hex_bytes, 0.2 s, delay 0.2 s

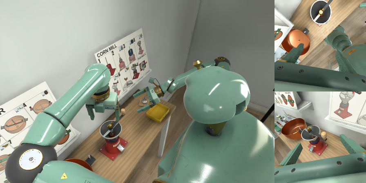R 3 657 652, -87 47 -18, -20 0 98, 110. L -129 521 434, 0 100 0, 100 0 -6, 93. Base. Camera 954, 0 66 75, 100 0 0

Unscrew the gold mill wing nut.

8008008008008008000008377F08267FD7FD9D4390800800800
